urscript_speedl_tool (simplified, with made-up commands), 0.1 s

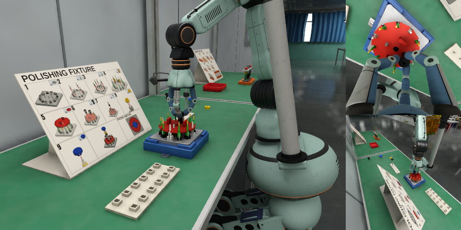R 26 239 824, 1 100 0, 30 0 95, 19, tips 0 -17 145, 19 1 145, -10 14 145. Base. Camera 347, 0 29 96, 100 0 0

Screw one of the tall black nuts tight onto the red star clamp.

speedl(in_tool([0.002, -0.005, 0.000, -0.03, 0.01, 0.75]), a=5)
rq_move(248)
set_thumb([0.000, 0.000, 0.000])
set_index([0.000, 0.000, 0.000])
set_middle([0.000, 0.000, 0.000])
set_base([0.000, 0.000, 0.00])
